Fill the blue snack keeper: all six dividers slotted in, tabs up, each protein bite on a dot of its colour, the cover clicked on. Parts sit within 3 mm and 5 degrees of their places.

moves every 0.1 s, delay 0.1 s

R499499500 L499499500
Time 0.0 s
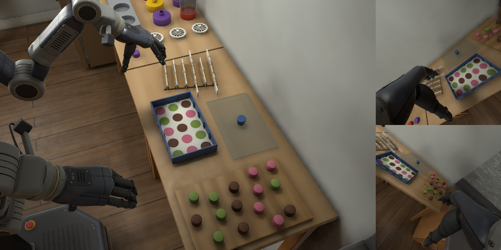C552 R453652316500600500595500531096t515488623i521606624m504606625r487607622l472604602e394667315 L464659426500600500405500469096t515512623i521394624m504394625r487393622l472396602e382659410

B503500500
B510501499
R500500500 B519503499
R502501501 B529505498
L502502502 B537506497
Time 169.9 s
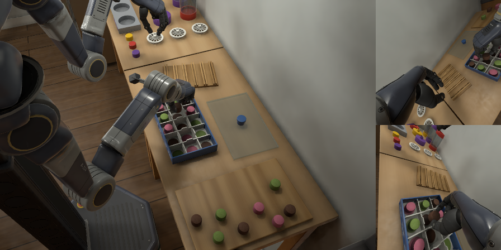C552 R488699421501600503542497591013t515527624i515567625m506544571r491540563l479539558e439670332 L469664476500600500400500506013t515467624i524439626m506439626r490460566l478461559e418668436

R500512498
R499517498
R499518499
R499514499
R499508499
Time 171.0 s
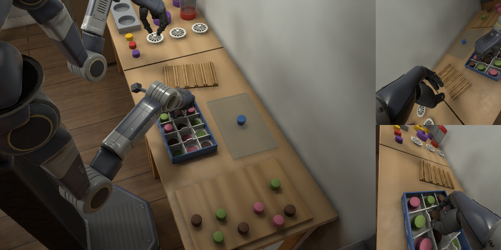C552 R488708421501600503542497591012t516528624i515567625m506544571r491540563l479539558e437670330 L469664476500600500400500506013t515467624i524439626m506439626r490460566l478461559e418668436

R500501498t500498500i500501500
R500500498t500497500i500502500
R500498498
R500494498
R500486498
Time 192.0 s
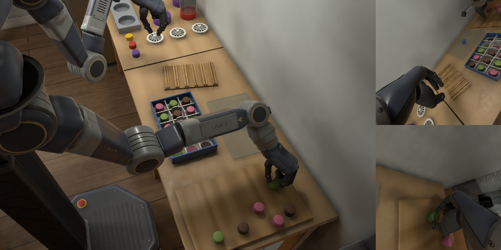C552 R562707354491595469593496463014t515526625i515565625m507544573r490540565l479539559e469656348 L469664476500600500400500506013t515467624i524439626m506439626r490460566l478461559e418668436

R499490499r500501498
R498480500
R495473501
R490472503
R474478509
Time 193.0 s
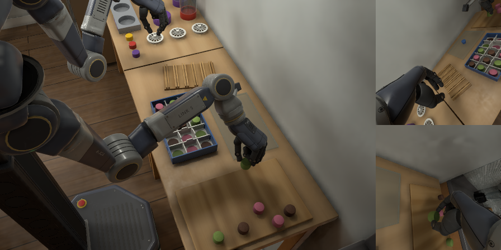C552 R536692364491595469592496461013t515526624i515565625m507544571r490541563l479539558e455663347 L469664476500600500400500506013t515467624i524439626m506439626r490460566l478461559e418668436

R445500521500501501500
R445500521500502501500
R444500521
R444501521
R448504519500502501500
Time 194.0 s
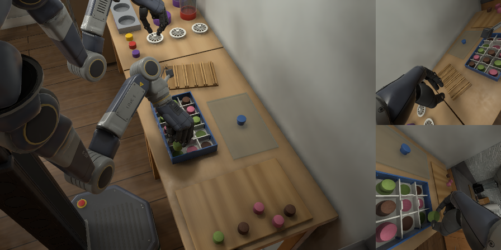C552 R490698383489595469591496458013t515526624i515565625m507544571r490541563l479539558e438668341 L469664476500600500400500506013t515467624i524439626m506439626r490460566l478461559e418668436

hold
hold
hold
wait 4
R499506499
R498513499
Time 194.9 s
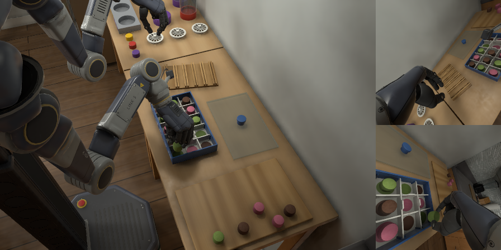C552 R490699383489595469591497458013t515526624i515565625m507544571r490541563l479539558e438669341 L469664476500600500400500506013t515467624i524439626m506439626r490460566l478461559e418668436

R498518499
R499519500
R499514499
R499507499
R499503499
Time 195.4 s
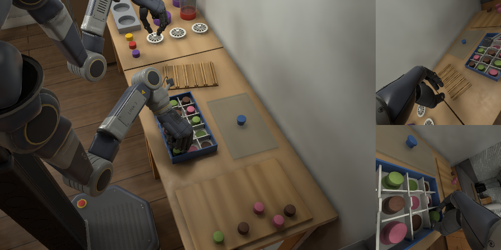C552 R490708383489595469591497458013t515526624i515565625m507544571r490541563l479539558e437669340 L469664476500600500400500506013t515467624i524439626m506439626r490460566l478461559e418668436

hold
hold
hold
R498500499t500501500i501498500
R498501499t500499500i500499500
Rt500498500i500501500
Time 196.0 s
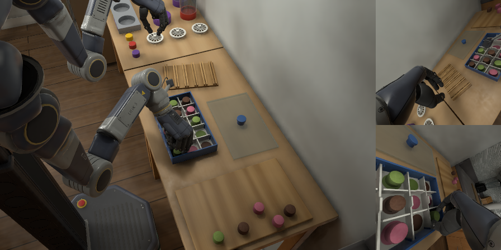C552 R489708383489595469591497458012t515527624i515566626m507544571r490541563l479539558e437669339 L469664476500600500400500506013t515467624i524439626m506439626r490460566l478461559e418668436

Rt500496500i500502499
R498499499
R499495499i500502500
R499487499500499499500t500495501
R501480498501497499500t499495501
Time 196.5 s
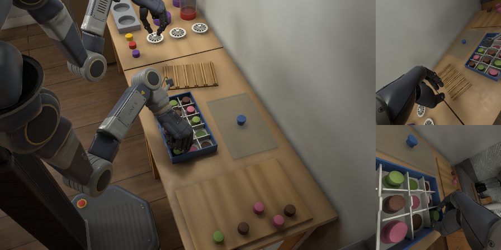C552 R489707383489595469591497458015t516526624i515569625m507544571r490541563l479539558e437669339 L469664476500600500400500506013t515467624i524439626m506439626r490460566l478461559e418668436

R508478491502489499500i500501500
R519478482504480499500t499500500m500500502r500500501l500500501
R529485472505475499500t500501500r500500502
R535492466506472499500l500500502
R538497465506471500500m500500501
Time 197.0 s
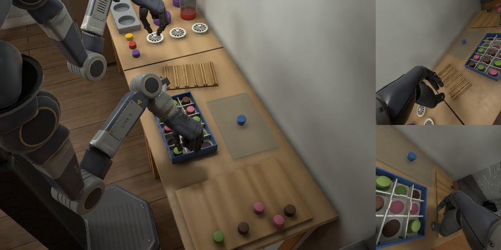C552 R500697375499597474599498489019t515523624i515570625m507543573r490541565l479539558e433670330 L469664476500600500400500506013t515467624i524439626m506439626r490460566l478461559e418668436

R538499465506471500500r500499501
R537499466507472500500m499500501
R536499467506473501500
R537499468506473501500
R537500468506473502500
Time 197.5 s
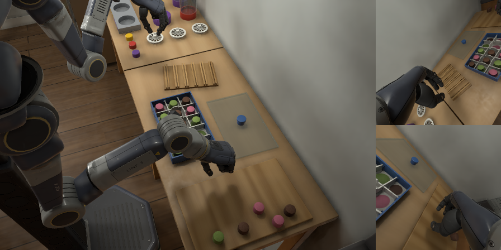C552 R520697357508599487591499541018t515523624i515570625m506543574r490540566l478539560e425670322 L469664476500600500400500506013t515467624i524439626m506439626r490460566l478461559e418668436

R538500467505473502500
R539500466505472503500e562492528
R537503468505472503500
R533507473504473503500
R524510478502479503500
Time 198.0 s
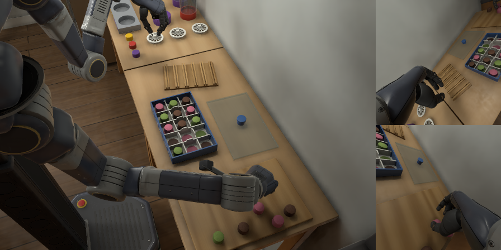C552 R541698340505600501559496580018t515523624i515570625m506543574r490540566l478539560e451667335 L469664476500600500400500506013t515467624i524439626m506439626r490460566l478461559e418668436

R512512488501485502500
R503510495500492501500
R500504499500497500500
hold
hold
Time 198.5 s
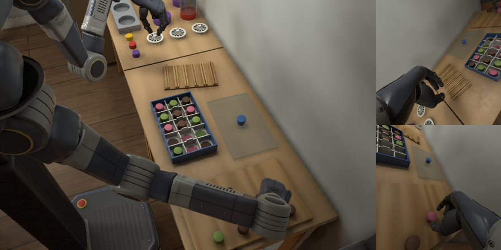C552 R546703335501600504542496590018t515523624i515570625m506543574r490540566l478539560e467661332 L469664476500600500400500506013t515467624i524439626m506439626r490460566l478461559e418668436

hold
hold
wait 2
R498500500
hold
hold
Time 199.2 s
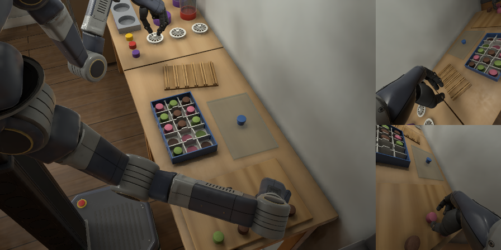C552 R546703335501600503543496590018t515523624i515570625m506543574r490540566l478539560e467661332 L469664476500600500400500506013t515467624i524439626m506439626r490460566l478461559e418668436

R499500500t500499500i499501500
R499504500t500498500
R499508500i500501500
R499509499i500501500
R499507499
R499504500
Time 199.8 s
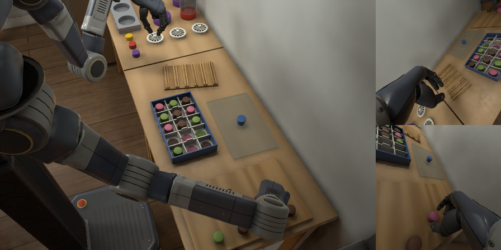C552 R546706335501600503543496590021t515522624i515571625m506543574r490540566l478539560e466661332 L469664476500600500400500506013t515467624i524439626m506439626r490460566l478461559e418668436

hold
hold
hold
Rt501505500i500495500
hold
Rt501505500i500495500
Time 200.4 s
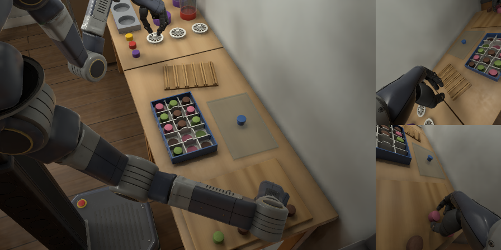C552 R546707335501600503543496590018t515524624i515570625m506543574r490540566l479539560e466661332 L469664476500600500400500506013t515467624i524439626m506439626r490460566l478461559e418668436

Rt500504500i500495500
Rt500504500i500495500
Rt500501500i500498500
Rt500502499i500498499m500500499r500500499l500500499
Rm500500498r500501498l500500498
Rt500505499i500496499
Rm500500498r500501498
R499494500
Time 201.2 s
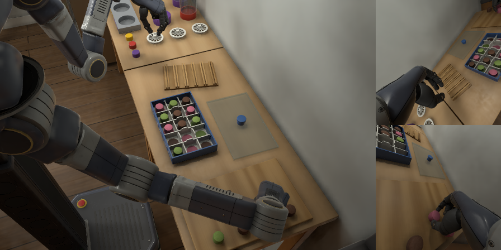C552 R546707335501600503543496590013t515527624i515566625m506544572r490541564l478539558e466661332 L469664476500600500400500506013t515467624i524439626m506439626r490460566l478461559e418668436

R499484500
R498476502
R495472505
R486474515
R474481530
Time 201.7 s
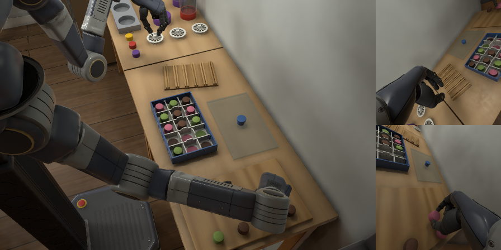C552 R545696337502600503543496590012t515528624i515566626m506544571r490541563l478539558e466661333 L469664476500600500400500506013t515467624i524439626m506439626r490460566l478461559e418668436

R466489542
R462495546
R461499547
R462500546
R462500546
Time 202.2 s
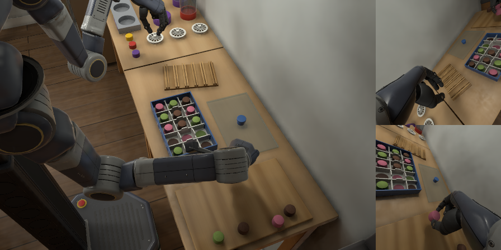C552 R526693361502600503543497590012t515528624i515566626m506544571r490541563l478539558e448668336 L469664476500600500400500506013t515467624i524439626m506439626r490460566l478461559e418668436

R462500546
R462500546
R462500546
R463501545
R466504541
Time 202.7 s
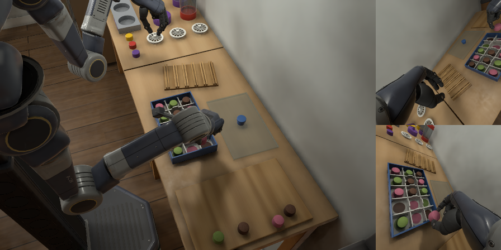C552 R506693387502600503543497590012t515528624i515566626m506544571r490541563l478539558e433671330 L469664476500600500400500506013t515467624i524439626m506439626r490460566l478461559e418668436

R474510530
R486515516
R495514505
R499507499
hold
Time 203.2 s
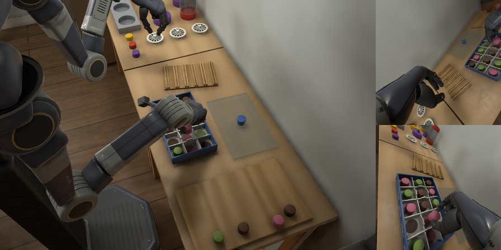C552 R497699398501600503543497590012t515528624i515566626m506544571r490541563l478539558e430671326 L469664476500600500400500506013t515467624i524439626m506439626r490460566l478461559e418668436

R499499499
hold
R499502499
R499508498
R499514497
R499518498
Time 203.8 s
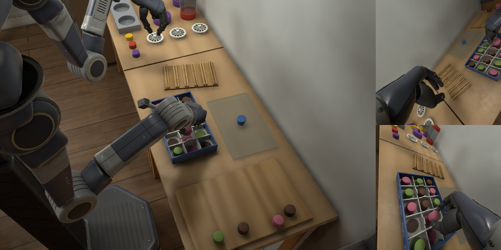C552 R497700398501600503543497590012t515528624i515566626m506544571r490541563l478539558e429671326 L469664476500600500400500506013t515467624i524439626m506439626r490460566l478461559e418668436

R499517499
R499511499
R499505499
hold
hold
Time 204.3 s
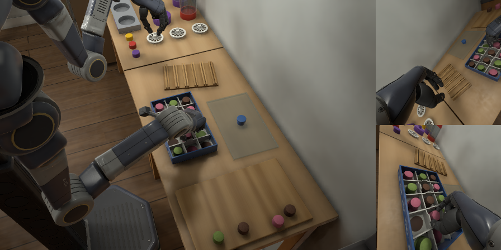C552 R497708398501600503543496590012t515528624i515566626m506544571r490541563l478539558e428671324 L469664476500600500400500506013t515467624i524439626m506439626r490460566l478461559e418668436

hold
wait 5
R500500498t500501500i500498500
R500501497t500499500i500499500
Rt500498500i500501500
Rt499496500i500502500
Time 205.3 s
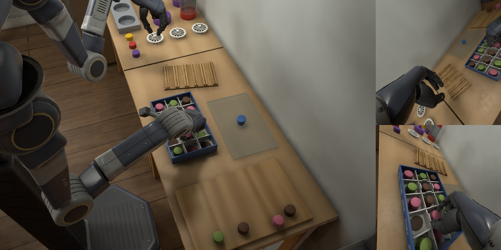C552 R497708398501600503543496590012t516528624i515567626m506544571r490541563l478539558e428671324 L469664476500600500400500506013t515467624i524439626m506439626r490460566l478461559e418668436

R499498498t499495500i500503499
R499494498
R500486498t498494501
R502479495500500501500i500501500
R508477483501500503500t499498500m500500501r500500501
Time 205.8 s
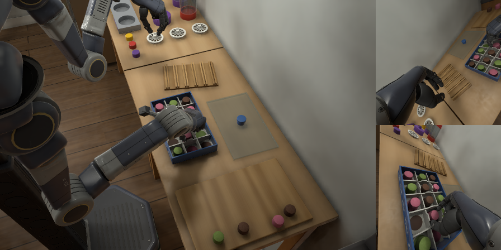C552 R497705397501600503543496590017t516525624i515571625m506544571r490541563l478539558e428671324 L469664476500600500400500506013t515467624i524439626m506439626r490460566l478461559e418668436

R516479469502499504500t500501500m500500502r500500502l500500501
R522486458502499505500i500499500
R525494450502499506500t500501500m500500502l501500502
R526498448502499506500r500499501
R526499448502499506500e525496518
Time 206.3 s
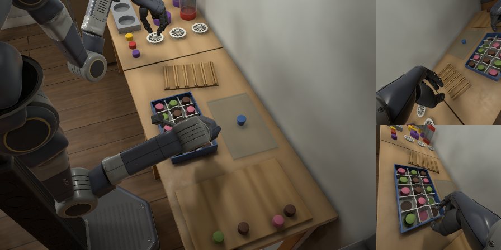C552 R506697379494600506542497591018t515524625i515571625m506543573r490541565l478539559e432671329 L469664476500600500400500506013t515467624i524439626m506439626r490460566l478461559e418668436

R526500448501499506500
R525500448501499506500
R526500447501499506500
R526499448501499505500
R526500448501499505500
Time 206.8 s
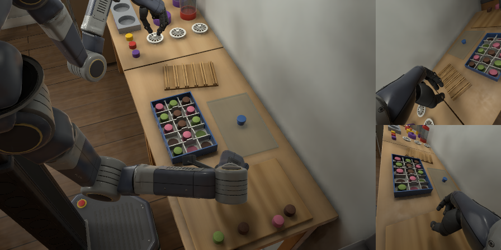C552 R520697351482598510541498591018t515524625i515570625m506543574r490540566l479539560e450667335 L469664476500600500400500506013t515467624i524439626m506439626r490460566l478461559e418668436

R526501448501499506500
R524504452501499506500
R520509459501499504500
R513513473500500503500
R505514487500500502500
